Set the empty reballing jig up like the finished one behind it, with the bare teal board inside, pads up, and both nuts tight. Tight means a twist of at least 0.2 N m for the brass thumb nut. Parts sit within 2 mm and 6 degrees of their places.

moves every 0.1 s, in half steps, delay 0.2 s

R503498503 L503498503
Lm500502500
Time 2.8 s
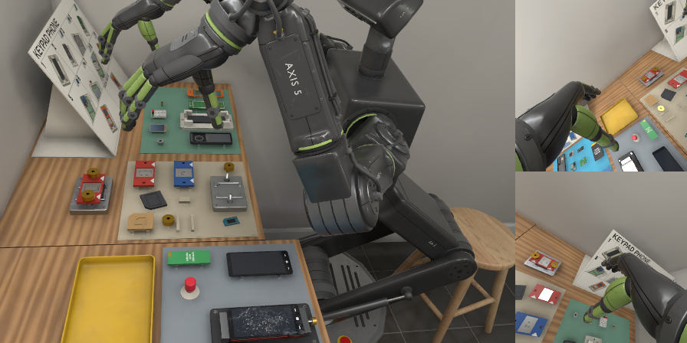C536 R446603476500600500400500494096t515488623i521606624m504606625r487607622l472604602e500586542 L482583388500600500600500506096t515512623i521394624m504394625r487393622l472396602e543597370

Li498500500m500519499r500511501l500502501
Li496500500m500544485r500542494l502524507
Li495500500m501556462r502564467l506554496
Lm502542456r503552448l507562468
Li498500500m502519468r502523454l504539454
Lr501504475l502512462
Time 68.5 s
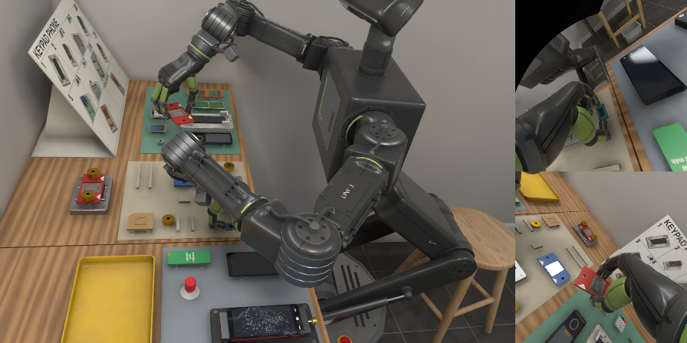C536 R468637486499600500415499447040t516519624i524574625m506574625r490543556l478542551e497606574 L507668423501600500404500471017t516476607i517431608m506456565r490460558l479460553e535624370

L503486503
L501486504
L500486503
L501490501
hold
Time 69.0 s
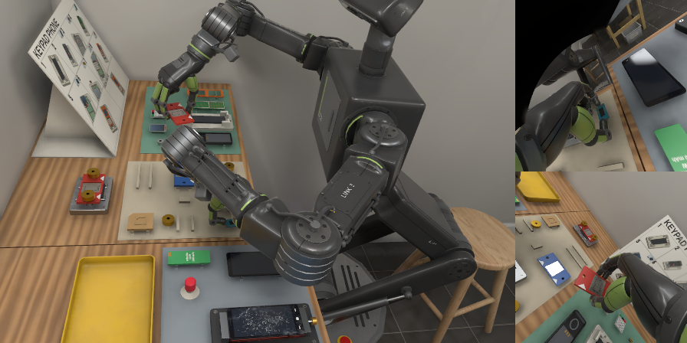C536 R468637486499600500415499447040t515519624i524574625m506574625r490543556l478542551e497606574 L507665424500600500404500471017t517476607i517431608m506455564r490458557l478459552e535623370

hold
hold
L500492503
L500484506
L500476508
L501472510
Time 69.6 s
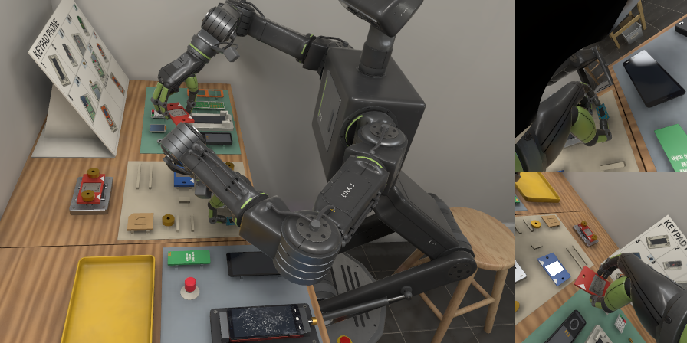C536 R468637486499600500415499447040t515519624i524574625m506574625r490543556l478542551e497606574 L507664424500600500404500471017t517476607i517431608m506455564r490458557l478459552e535622370

Re500502500 L500474514e488484508
L499478520499504501500
L498482527500506500500
L495486532500506500500
L490492537500506500500
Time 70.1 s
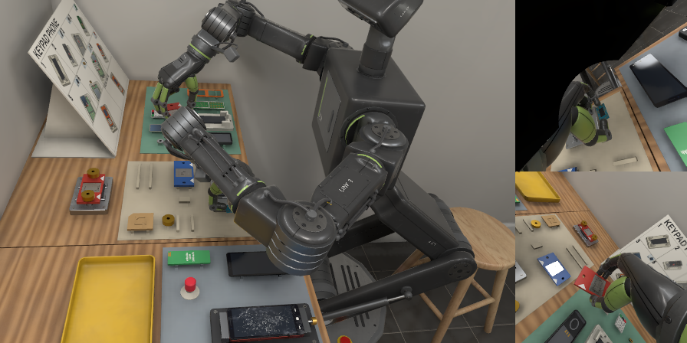C536 R468637486499600500415499447040t515519624i524574625m506574625r490543556l478542551e497606574 L507658427500600499404500473017t517476607i517431608m506455564r490458557l478459552e532619372

L490494539500508500500e468486527
Re500500500 L493496539500508500500e471476525
L496496540500506500500
R501494501500500500500 L496498540500506500500
L496504537500506500500
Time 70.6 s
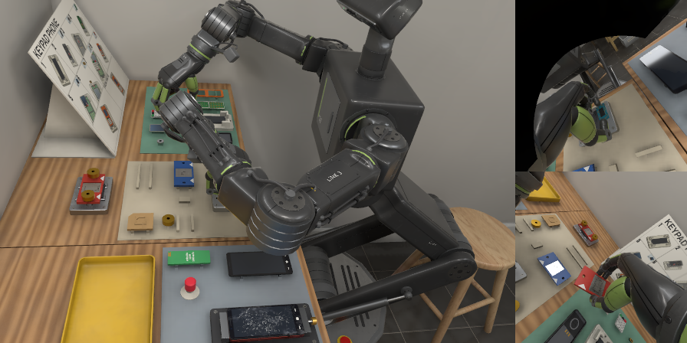C536 R468637486499600500415499447040t515519624i524574625m506574625r490543556l478542551e497606574 L504656436501600499402500478017t517476607i517431608m506455564r490458557l478459552e524616378

L496502534501506501500
L498504530501504501500
L501512524
L501518518
Ri499489498m499490497 L501518513
